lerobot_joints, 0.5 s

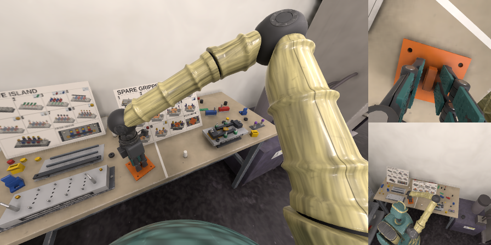R joints 124 4 71 119 -65 -62 -32, 444 202 24, 0 0 -100, -70 -71 0, 27. Torso joints 501. Base. Camera 136 1 501, 78 1 -63, 1 -100 0
{"j1.pos": 124.0, "j2.pos": 4.1, "j3.pos": 71.1, "j4.pos": 119.4, "j5.pos": -65.2, "j6.pos": -61.5, "j7.pos": -32.2, "grip.pos": 24, "t1.pos": 501.3, "forward.pos": 0.0, "left.pos": 0.0, "turn_left.pos": 0.0}

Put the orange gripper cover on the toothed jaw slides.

{"j1.pos": 123.9, "j2.pos": 4.1, "j3.pos": 70.9, "j4.pos": 119.4, "j5.pos": -65.2, "j6.pos": -61.4, "j7.pos": -32.2, "grip.pos": 0, "t1.pos": 501.2, "forward.pos": 0.0, "left.pos": 0.0, "turn_left.pos": 0.0}
